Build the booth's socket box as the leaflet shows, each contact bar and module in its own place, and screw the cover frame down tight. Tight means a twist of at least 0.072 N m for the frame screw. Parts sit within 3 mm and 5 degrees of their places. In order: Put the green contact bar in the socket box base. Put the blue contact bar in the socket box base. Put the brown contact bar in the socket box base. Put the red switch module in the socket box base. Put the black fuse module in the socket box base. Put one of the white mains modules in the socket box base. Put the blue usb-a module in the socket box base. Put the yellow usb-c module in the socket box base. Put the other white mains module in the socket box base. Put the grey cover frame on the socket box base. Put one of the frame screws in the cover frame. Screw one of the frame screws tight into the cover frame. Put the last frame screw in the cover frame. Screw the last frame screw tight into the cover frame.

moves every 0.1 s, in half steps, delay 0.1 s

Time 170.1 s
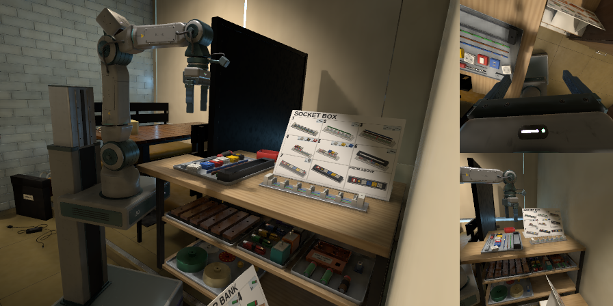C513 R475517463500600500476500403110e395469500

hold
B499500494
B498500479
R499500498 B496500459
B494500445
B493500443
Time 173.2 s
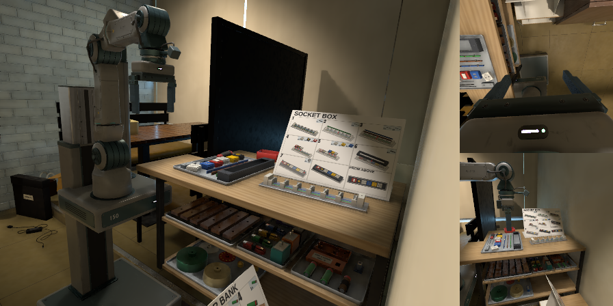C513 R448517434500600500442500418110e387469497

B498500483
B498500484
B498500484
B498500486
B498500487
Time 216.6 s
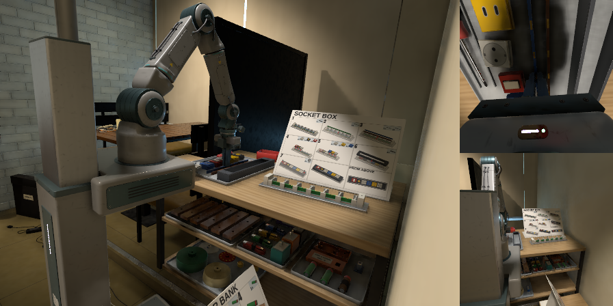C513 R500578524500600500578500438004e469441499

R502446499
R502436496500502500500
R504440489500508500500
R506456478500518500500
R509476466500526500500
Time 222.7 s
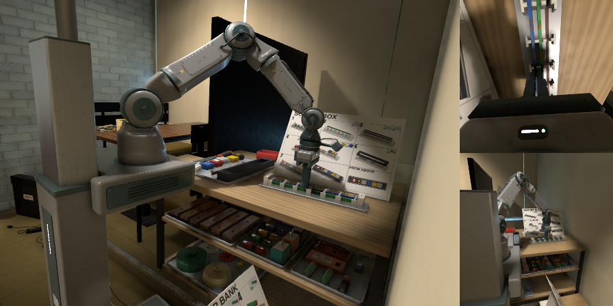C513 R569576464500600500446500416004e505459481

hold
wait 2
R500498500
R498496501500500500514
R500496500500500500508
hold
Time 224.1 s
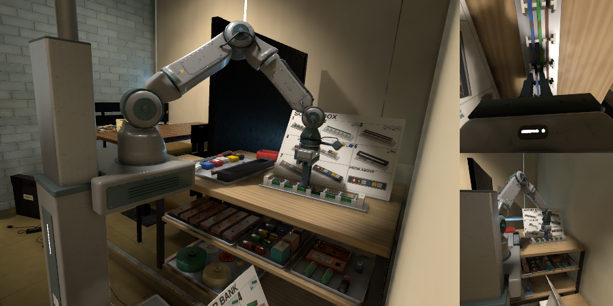C513 R569574464500600500446500416012e505458481

R495440504500498500500
R485444514500490500500
R472456523500482500500
R461474534500474500500
R453490540500468500500
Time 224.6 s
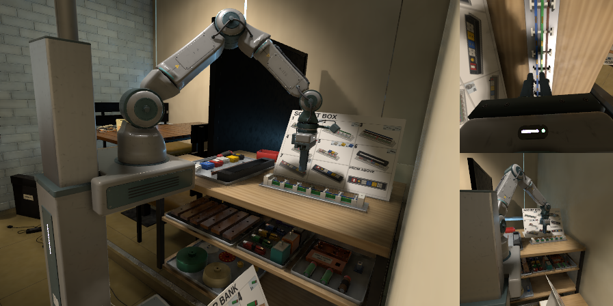C513 R565561467500600500454500411012e497450480

R446498548500464500500
R444500549500464500500
R443498547500464500500
R443500545498464501500
R443500545500464500500
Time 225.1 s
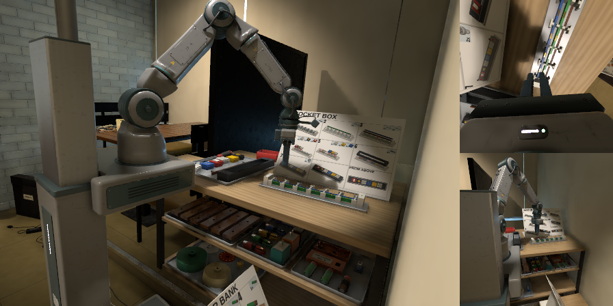C513 R552561478501600500483500402012e488443482

R443502547500464500500
R443500547500464500500
R443502547498464501500
R444500549501464502500
R444500549501464502500
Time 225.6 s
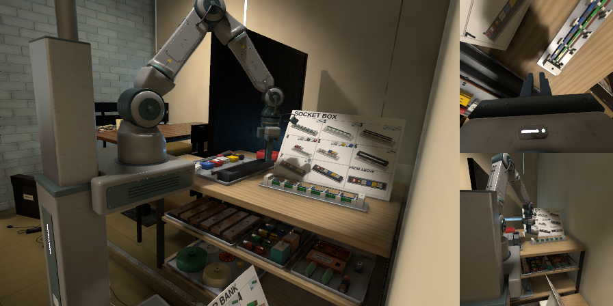C513 R537561490501600499514499401012e479437483

R443502547500464500500
R443504547500464500500
R444502549500464500500
R444500549500464500500
R444500549500464500500
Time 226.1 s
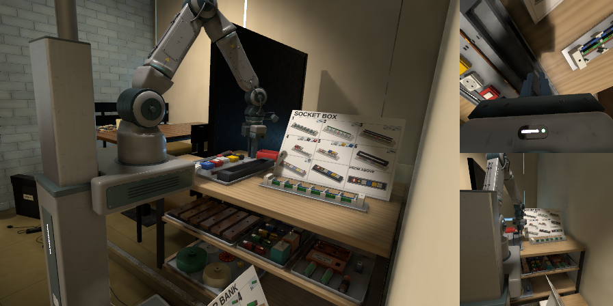C513 R524562502501600500544500410012e472434484

R444502549498464501500
R446502548498464501500
R446504545500464500500
R451510541501468502500
R457520537501472502500
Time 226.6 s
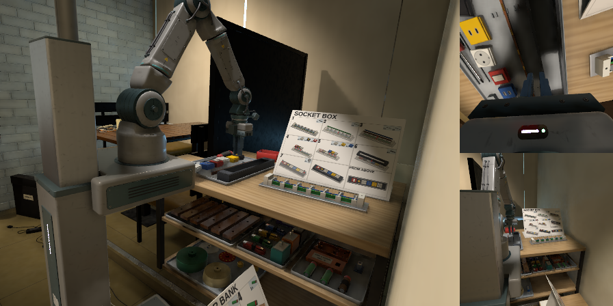C513 R510562514501600500570499429012e466433487

R472538526500480500500
R484552512500490500500
R492554503500496500500
R500542500
R500522500
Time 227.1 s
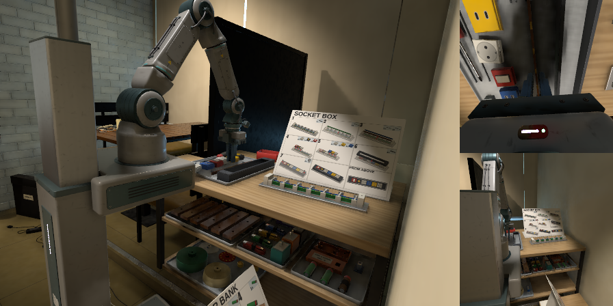C513 R505573519500600499578499437012e469437493

R500508500
hold
hold
hold
R500502500
R500508500501500502500
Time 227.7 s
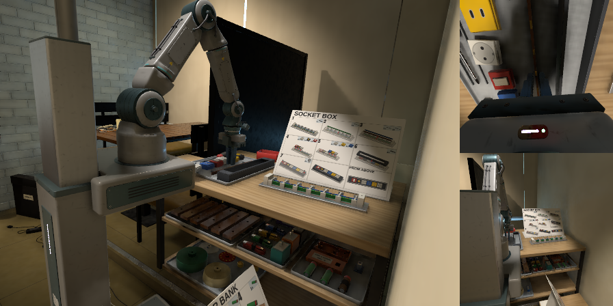C513 R505575519500600500578499437012e470439494

R500512500
R500514500
R498512501
hold
R500504500
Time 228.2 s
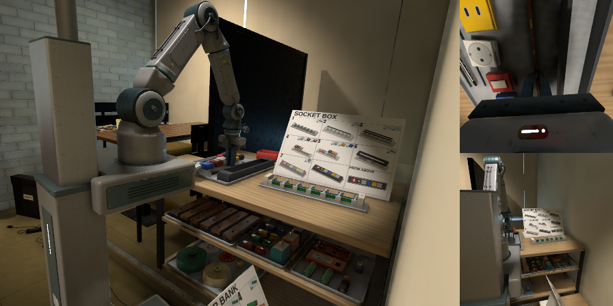C513 R505577519500600500578500438012e472440495

hold
R500500500500500500488
hold
hold
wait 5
R500486500
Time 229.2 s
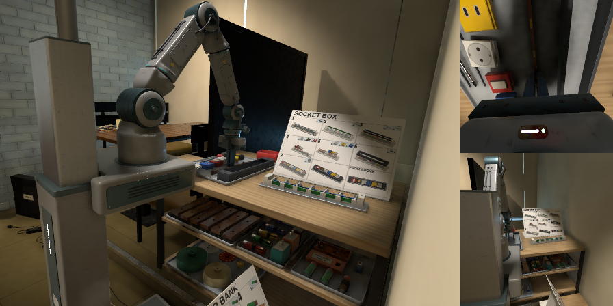C513 R505578519500600500578500438004e473440496

R500470500e474484492
R500448500e461472481
R499436498499502498500e459466471
R503438490499510498500e465466466
R504454479500518500500e473474470
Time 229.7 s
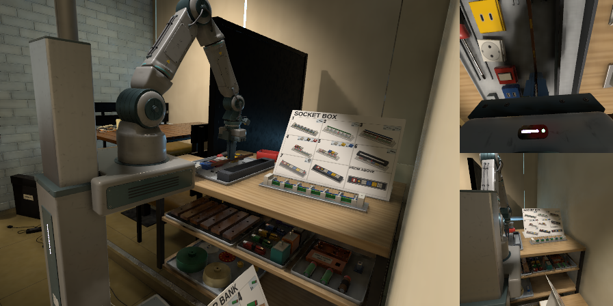C513 R505567519500600500577500437004e466435492

R507476470500526500500e486484478
R507490462500532500500e494490482
R508496457500534500500
R508498457500536500500
R508498457500536500500
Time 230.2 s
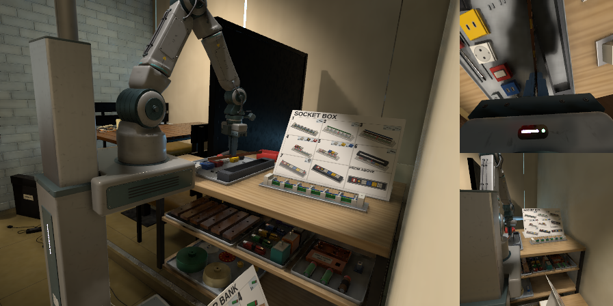C513 R506562510500600500559500420004e463431486

R508498457500536500500
R508498457500534500500
R508500457500534500500
R509500458500536500500
R512498459500536500500
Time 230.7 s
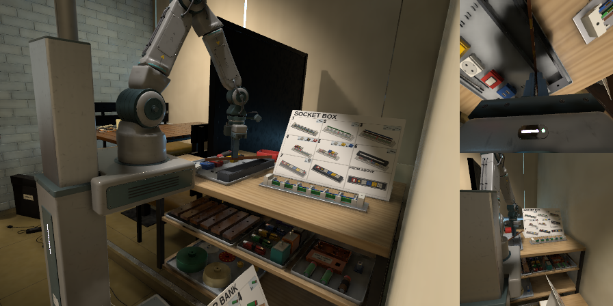C513 R508562500500600500532500405004e463430483

R519496458500536500500
R532496459500534500500
R545498459500536500500
R554500462500536500500
R559502461500536500500
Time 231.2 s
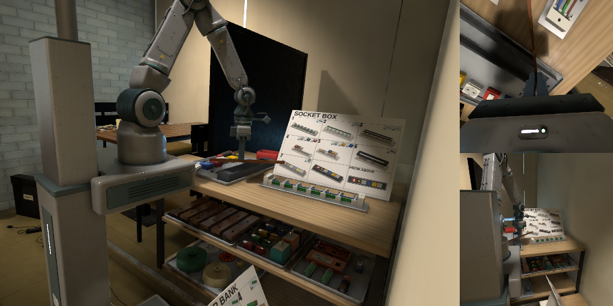C513 R515562489500600500501500400004e465430480

R560502460499534498500
R560502460499534498500
R557500463500536500500
R559502461500536500500
R560502463500536500500
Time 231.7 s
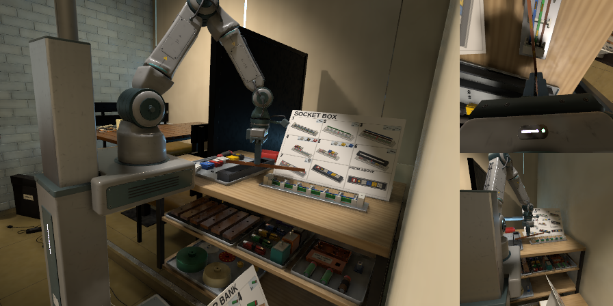C513 R530562480500600500470500405004e474434481

R561502462499534498500
R564502462500532500500
R571504457502522499500
R575504454502512499500
R580504453e552536493
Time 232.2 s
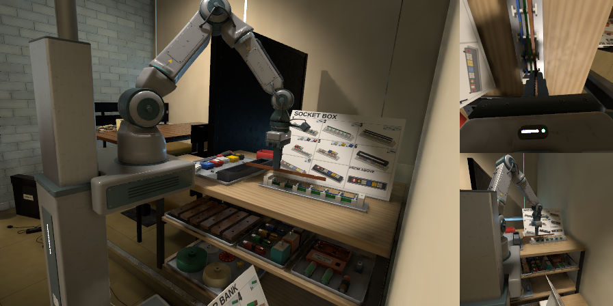C513 R546563469500600500447500415004e485440481

R578506454499502498500e554540495
R570510460e550538490
R558512464
R539516476
R523518488
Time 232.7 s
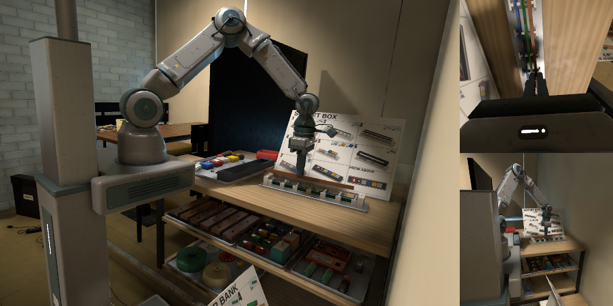C513 R563565459500600500446500416004e497449479

R509514496
hold
hold
hold
hold
R500500503
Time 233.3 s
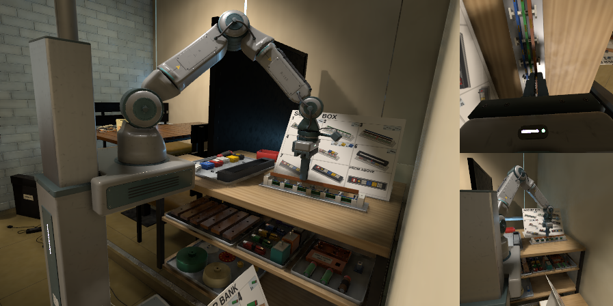C513 R565567458501600500446500416004e500452478

hold
R500504503
R498506501
R498510501
R500510500
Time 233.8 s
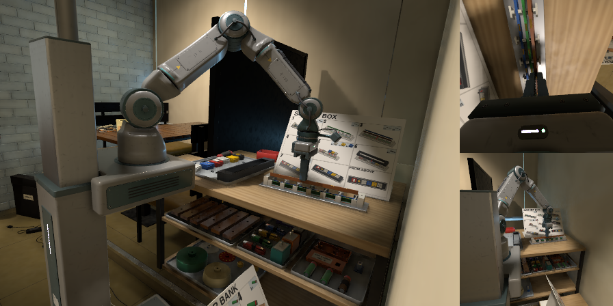C513 R565568458501600500446500416004e501452478

R500512500
R500512500
R500512500
R500512500
R500510500
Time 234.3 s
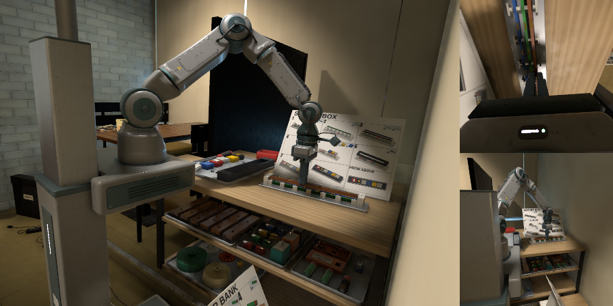C513 R565571458501600500446500416004e502454478

R500510500
R500512500
R500512500
R500512500
R500512500
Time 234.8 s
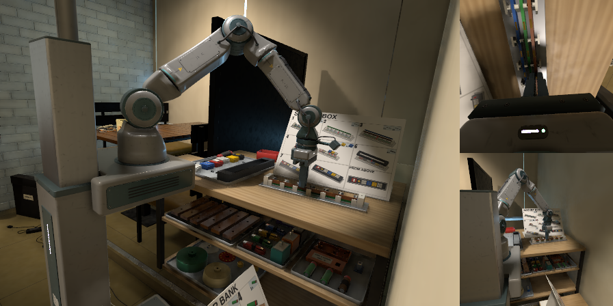C513 R565574458501600500446500416004e503455478

R500512500
R498512501
R498508501
R500500500
hold
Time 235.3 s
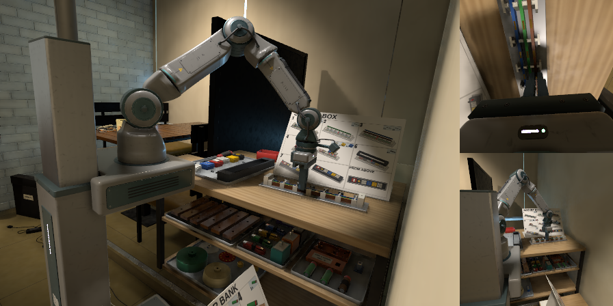C513 R565576458501600500446501416004e504456478

hold
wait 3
R498498501
R500496500500500500515
R500496500500500500508
hold
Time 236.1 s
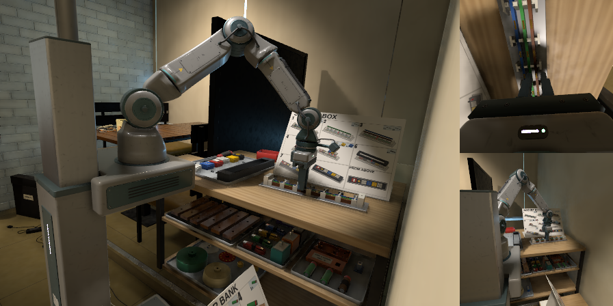C513 R565576458501600500446500416019e504456478

hold
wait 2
R500484500
R498466501
R500444503
R496436505500498500500
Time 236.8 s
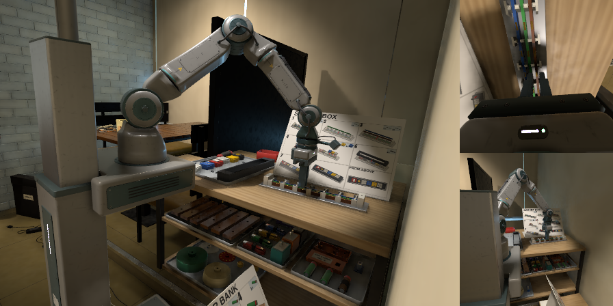C513 R565573459501600500446500416012e503454478

R486440515500490500500
R469456528500482503500
R452478543500474503500
R442494553500468500540
R436500558500466500540
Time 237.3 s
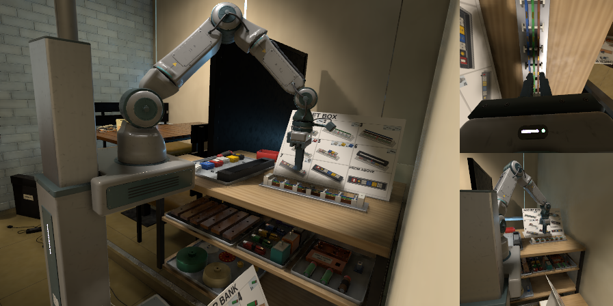C513 R561561462500600500453500412012e494446479

R434500559500464500539
R436500558500464500500
R436502558500464500500
R434500559501466502500
R433500560500464503500
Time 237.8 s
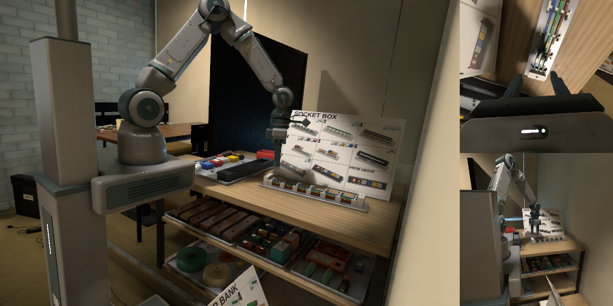C513 R544561478501600500485500401058e482438481

R433500560498464501500
R433500560500464500500
R434502559500466500500
R436502558501466502500
R437502559500464500500
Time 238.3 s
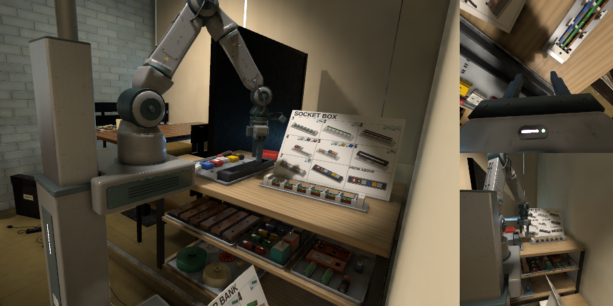C513 R527561493500600500516500401058e472434483

R434502559500464500500
R434502559500464500500
R436500558501464502500
R439498558501464502500
R439498558500466500500
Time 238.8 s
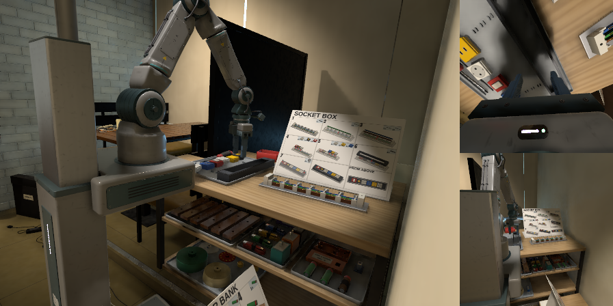C513 R511561508500600500545500411058e464431485

R436498558500466500500
R435498556500464500500
R436500555501466502500
R441506554500468500500
R453520545500476500500e485512531
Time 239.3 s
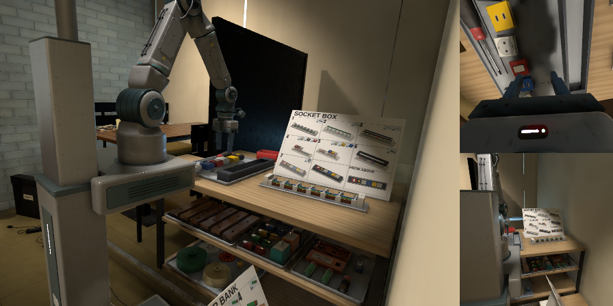C513 R495561523500600500570500429058e457431488

R469532528500482500500e496518535
R485538514
R495536504
R500524500
hold
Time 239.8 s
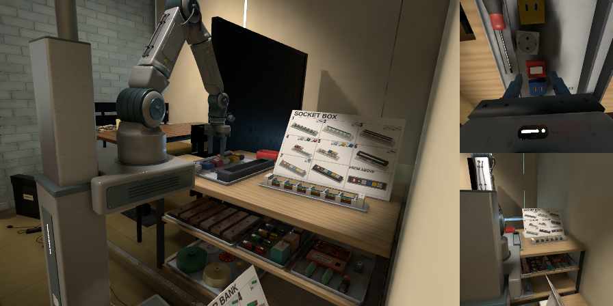C513 R488568530500600500579500439058e457434496

hold
hold
R501510502
R502520503498502501500
R502526503
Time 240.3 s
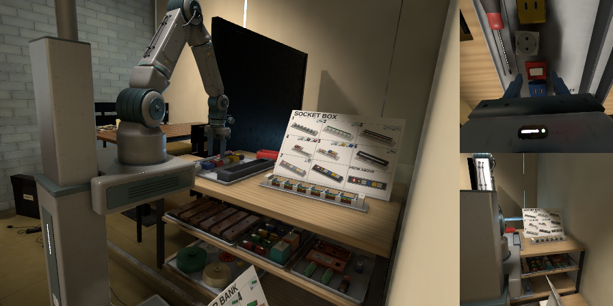C513 R488570530500600500579500439058e458435497

R501524504
R498522501
R498518501
R500514500
R502510499
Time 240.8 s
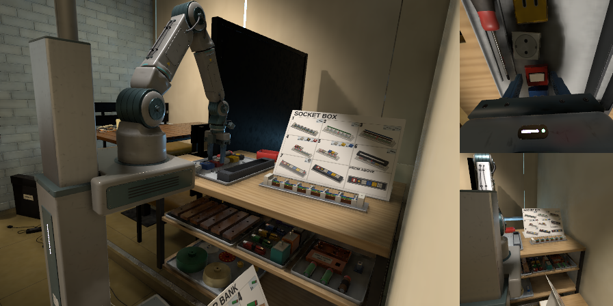C513 R488576530499600499578500438058e461439501

hold
hold
hold
R500500500500500500460
R500500500500500500460
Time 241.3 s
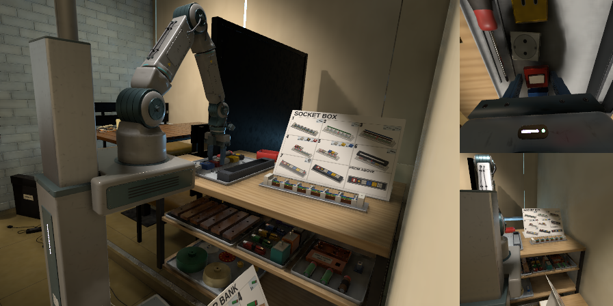C513 R489577530499600499578500438058e462440502

R500500500500500500460
R500500500500500500490
R500500500500500500490
R500500500500500500490
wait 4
R500484500
R500466500
R500444497
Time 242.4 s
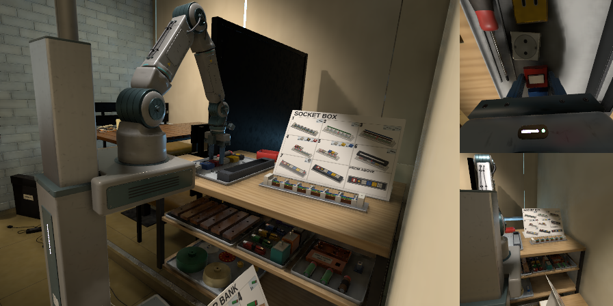C513 R489575530499600499578500438048e461439501

R504434495500502500500
R512440486500510500500
R525456474500518500500
R540476463500526500500
R549490456500532500500
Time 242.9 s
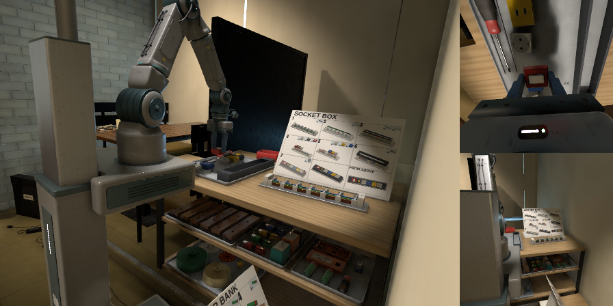C513 R492562527500600500573500432048e456432492

R554498452500536500500
R554500452500538500500
R551500452500538500500
R551500452500538500500
R550498450500536500500
